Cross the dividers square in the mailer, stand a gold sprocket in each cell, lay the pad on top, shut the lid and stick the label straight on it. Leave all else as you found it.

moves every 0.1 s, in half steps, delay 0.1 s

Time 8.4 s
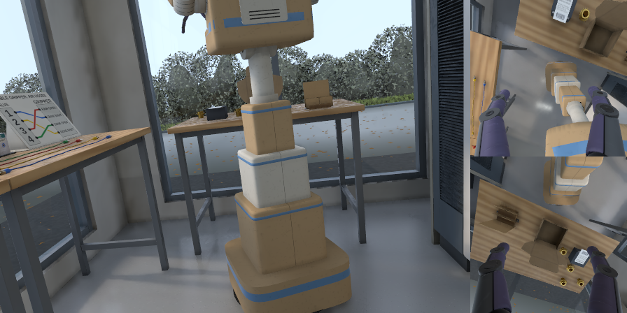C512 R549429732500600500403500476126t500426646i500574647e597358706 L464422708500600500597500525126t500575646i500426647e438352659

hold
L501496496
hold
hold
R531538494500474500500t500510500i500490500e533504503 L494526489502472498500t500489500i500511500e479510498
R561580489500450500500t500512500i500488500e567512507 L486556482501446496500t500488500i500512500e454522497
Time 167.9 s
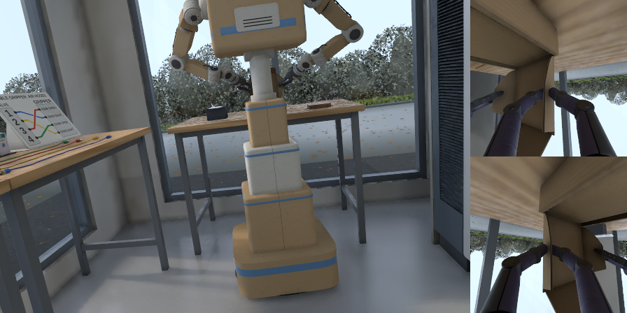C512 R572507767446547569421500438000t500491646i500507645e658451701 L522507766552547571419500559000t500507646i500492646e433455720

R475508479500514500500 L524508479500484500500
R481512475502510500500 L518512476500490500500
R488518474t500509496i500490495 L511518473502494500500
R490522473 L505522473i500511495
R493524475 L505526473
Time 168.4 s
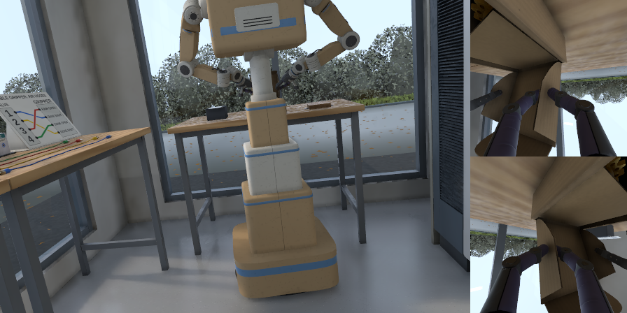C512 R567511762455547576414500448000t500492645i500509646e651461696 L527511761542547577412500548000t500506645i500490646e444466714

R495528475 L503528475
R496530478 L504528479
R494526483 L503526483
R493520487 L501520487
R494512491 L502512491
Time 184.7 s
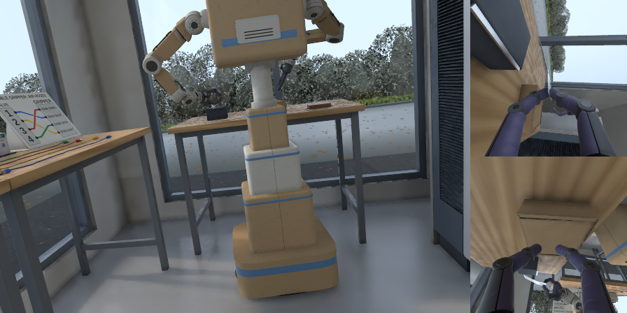C512 R566510761450587502502503400022t500480646i500519647e646447731 L481512760575512565506401511000t500508645i500496646e404458690

L614494460492494500500
L611494463492494500500
L610494461490494500500e555556509
L611494463492494500500
L604496470494496501500
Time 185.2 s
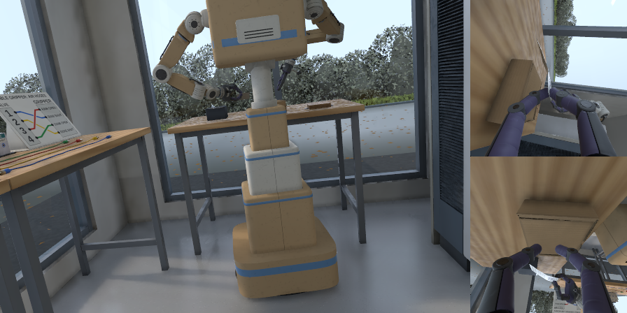C512 R567510761450587502502503400022t500480646i500519647e646447731 L511512750571517568505402520000t500508645i500496646e415472691

L599500477494498501500
L587504488496498501500
L581506496
L571506498
L544502497
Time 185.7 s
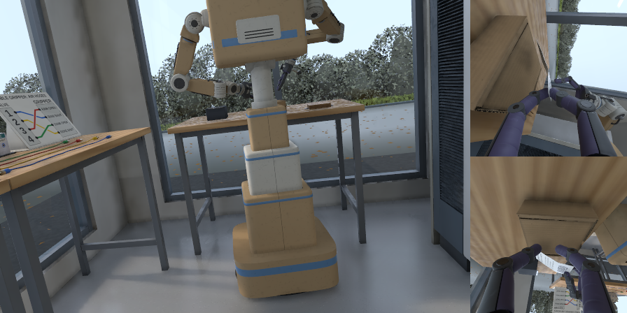C512 R567510761450587502502503400022t500480646i500519647e646447732 L537513746569520570505403523000t500508645i500496646e436485691

L518498498
hold
hold
hold
hold
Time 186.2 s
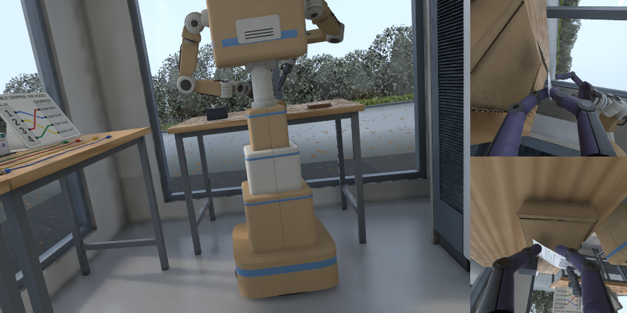C512 R567510761450587502502503400022t500480646i500519647e646447731 L543513746569520569505403524000t500508645i500496646e442487691

hold
hold
L497498496
L495498497
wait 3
R496496503 L500504498496500501500
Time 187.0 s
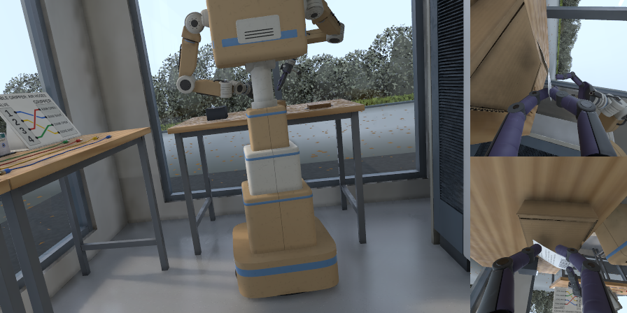C512 R567510761450587502502503400022t500480646i500519647e646447731 L543513746569520569505403524000t500508645i500496646e441487691

R493498506 L500510498490502502500
R488502502 L498512498484502501500
R484506499 L498512498480500500500
R477510497 L498514498471500500500
R469516496 L500518498463500499500
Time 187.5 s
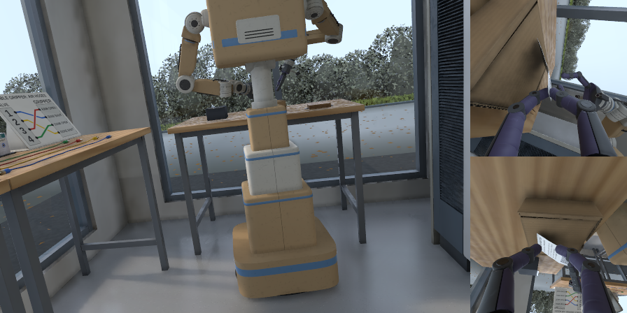C512 R565511763450587502502503400022t500480646i500519647e644447733 L543516746569528566506406534000t500508645i500496646e440487693

R463522497 L500518500457500499500
R461526498 L500516500455502499500
R465530497 L498512502455502499500e485472554
R471532496 L498510500459502500500e489472553
R481528498 L498504500476500501500
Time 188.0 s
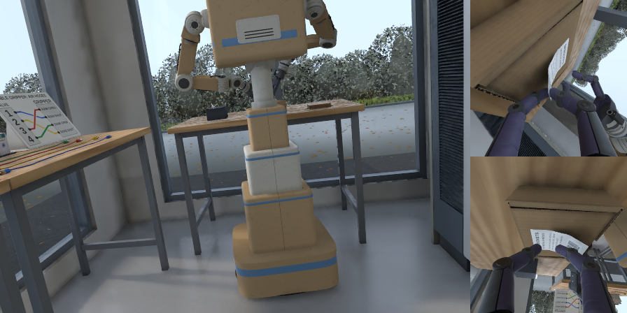C512 R555518762450587501502503400022t500480646i500519647e636452735 L543522746570550551504426567000t500508645i500496646e437482701

R487524497
R493518495 L499498496498502500500
R497514496
hold
hold
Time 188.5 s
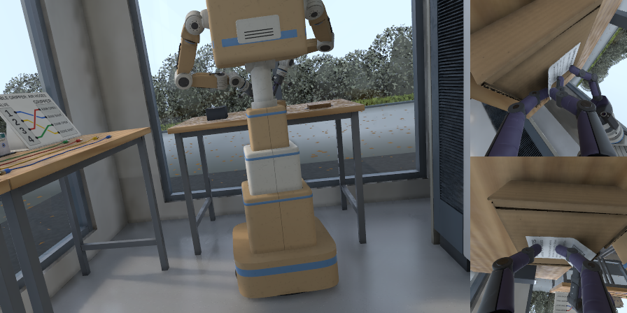C512 R552525762450587502502503400022t500480646i500519647e633456735 L543523746570556545505434575000t500508645i500496646e436480705

hold
R501502504t500498500i500502500 Lt500495498i500507497
R500502508i500503500 Lt500500501i500501500
R498502511t500497501 Lt500502500i500498500
R496502511 L502496498t500504500i500496500
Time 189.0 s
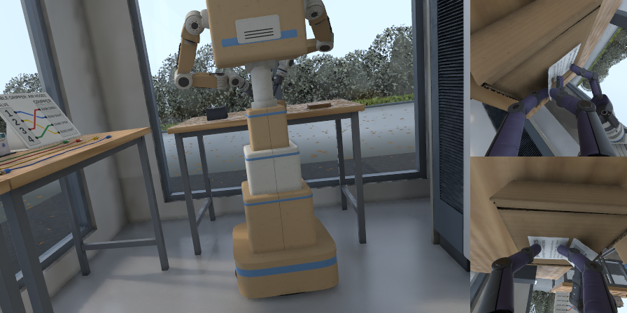C512 R552525763450586501502503400027t500480645i500523646e633456735 L543523746570556545505434575000t500509646i500496647e436480705

R491502508t500501500i500496499 Lt500508499i500489499
R486502503t500505498i500490497 L502496498t500506500i500488500
R483502497t500509497i500484495 Lt500502500i500489499
R483500495 Li500493500
R485498495t500493503i500507503 Li500495500
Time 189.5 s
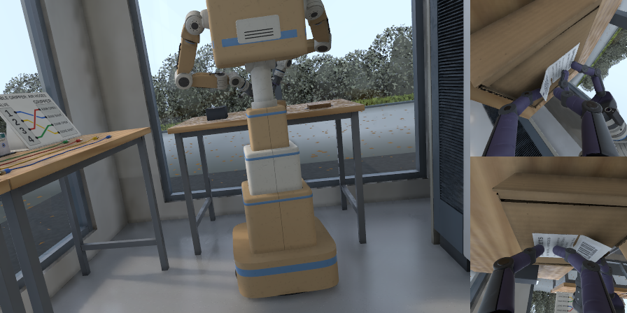C512 R549525765450587502502503400008t500487643i500511643e630456736 L543523747570556545505434575015t500515646i500483646e436480706

R487498497t500489504
R490498500t500488504 L500496498t500501500i500499500
R492500500t500491503 L500492498i500500501
R494502499t500492502i500505502 L499488494i500501501
R493502497i500505502 L497486486i500502501
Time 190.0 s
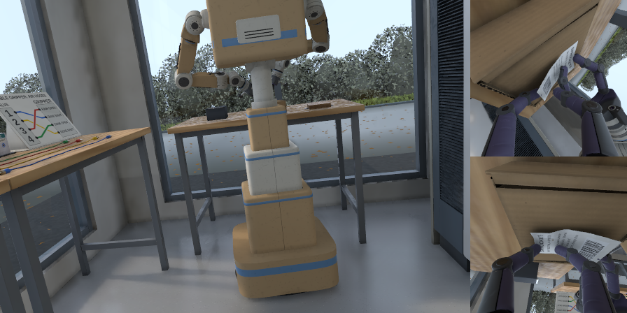C512 R546525765450586502502503400022t500479646i500518645e627456737 L543522746570556545505434575018t500516646i500482646e436480706

R489502496i500506502 L497486476
R484502493t500499500 L497482466
R487502488 L496480462i500501500
R492504483t500502500 L493478458
R497504474t500503500i500500501 L470478475i500501499
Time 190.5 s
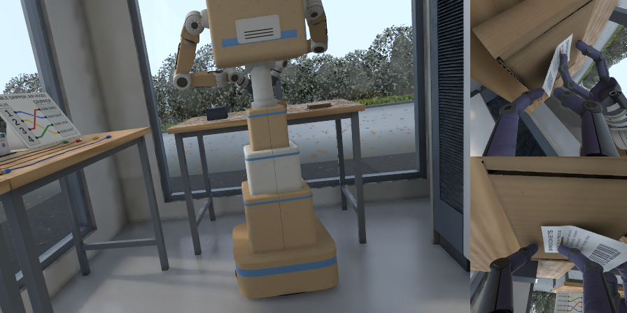C512 R543525764450587502502503400031t500475647i500522647e625456738 L542518739570556545505434575015t500516646i500484647e435481703

R501504465t500504499i500501501 L445478493
R502504459t500504499 L434480506
R501504455t500504499 L433482512
R504504452i500505502 L436484515
R509504455t500507498i500506502 L439488519
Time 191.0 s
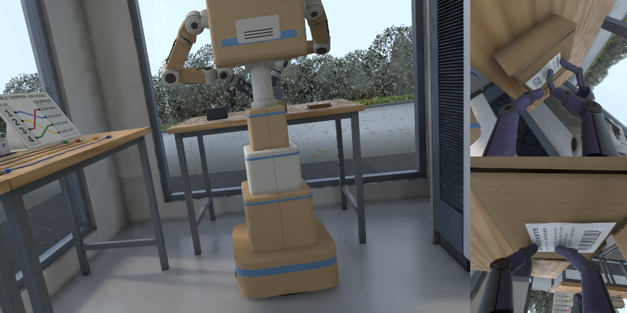C512 R543525756450586503501504400027t500474647i500518646e628459735 L527513739570556545505434575014t500516646i500485646e422473700

R522504467t500508498i500507502 L439492523
R533504483t500509498 L438490525
R542504493i500506502 L438490525
R543506501t500508498i500505502 L444492524
R531504514t500502500 L466494515
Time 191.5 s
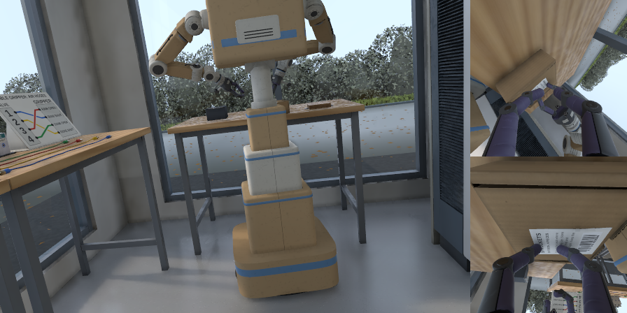C512 R548525751449586502502503400024t500480646i500521646e634459732 L511511746570556545505434575014t500516646i500485646e408460699

R517504525t500497501
R508506521t500495501
Ri500498500
Ri500494500
Ri500491499
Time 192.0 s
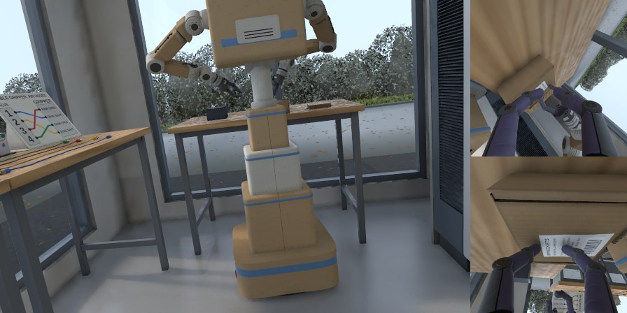C512 R552525755449586501502502400035t500479646i500530648e636457732 L506510748570556545505434575014t500516646i500485646e405456698

R506506501i500490499
Ri500488499
Ri500488499 L504498499
Ri500488498 L506498499
Ri500488498
Ri500487497
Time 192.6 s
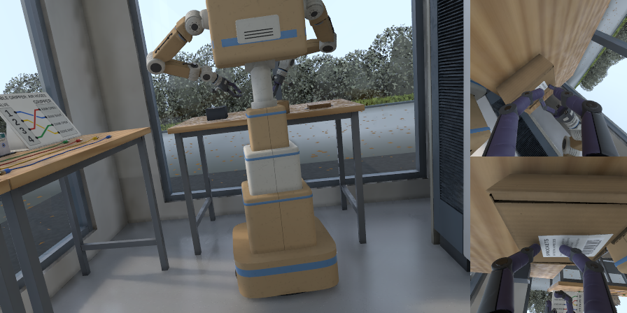C512 R552525754449586501502502400031t500479646i500526648e636457732 L507511748570556545505434575014t500516646i500485646e406457699

Ri500487497
Ri500486497
R508490498t500486500i500506499 L489494504504500499500t500513500i500487500
R514466497t500477500i500521501 L465488517510500500500t500523500i500477500
R532446497t500482500i500523502 L448486527515498501500
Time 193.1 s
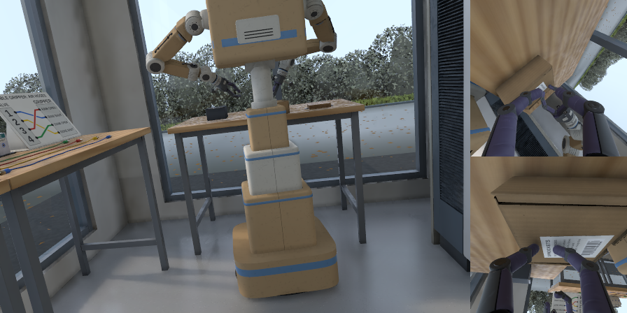C512 R553524755450587502502503400030t500472646i500518645e636457732 L505510749570555546505433574028t500523646i500479646e405456698

R560444494t500494500 L444484528516498501500
R585448495 L457488521515500501500t500503500i500495500
R597454494t500502500 L480494510
R599456496
R601458493
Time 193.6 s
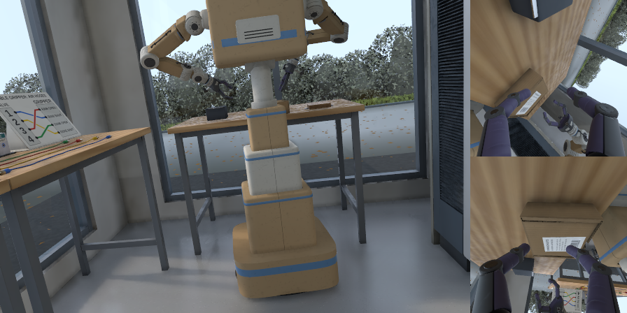C512 R572510754450587503502504400060t500461646i500537647e651448727 L494508755569550551505425566059t500539646i500463647e400449694

R601458493
R597458494
R575466497
R536482497
hold
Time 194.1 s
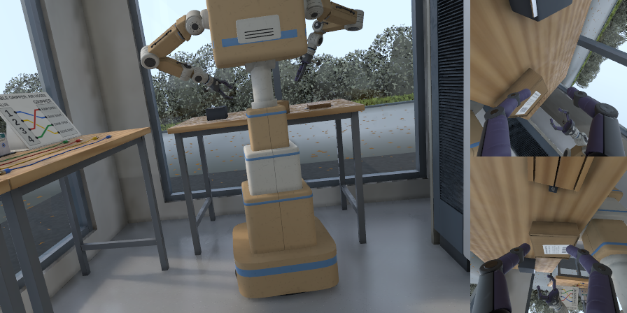C512 R594501753450587502502504400060t500461646i500537647e666437714 L495507755569550551505425566059t500539646i500462647e400450694

hold
R500498498
hold
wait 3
L497498496
hold
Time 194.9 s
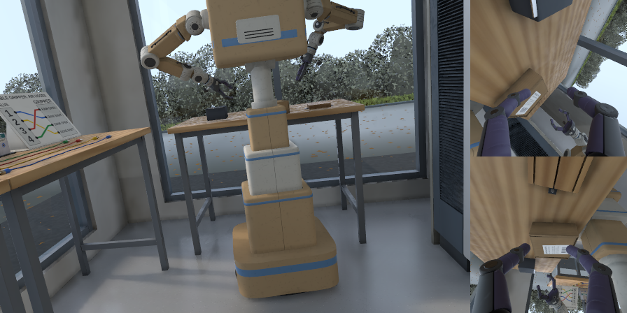C512 R595501753450587502502503400060t500461646i500537647e666436713 L494508755569550551505425566059t500539646i500462647e400450694

hold
L500496498
hold
R495500497t500506500i500494499 L504498497498500498500
R468508492500498500500t500512500i500488499 L525506493481498496500e512506528
R438518486500496500500t500512500i500488500 L551512488464498495500
R421524484500494500500t500512500i500488500 L561514487456498493500
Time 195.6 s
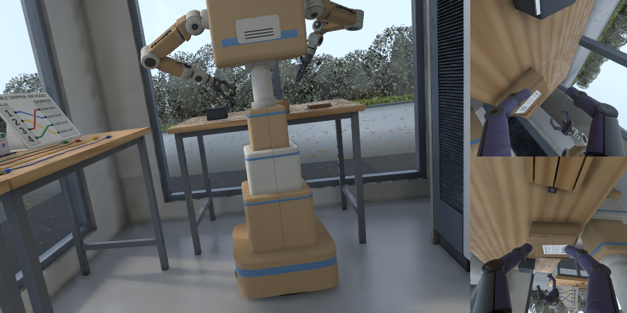C512 R594501753450587502502503400054t500465646i500535647e665437714 L495508754570551550504427568060t500539646i500462647e401450695

R419524482t500502500i500498500 L562514485454498493500
R423524481500496500500t500506499i500492498 L562514483454498493500
R423524481500496500500t500501500i500498500 L562514483454498493500
R421524482502496500500t500506499i500493499e445528540 L562516483454498493500
R421522484502496500500t500502500i500498501 L562518483456500493500
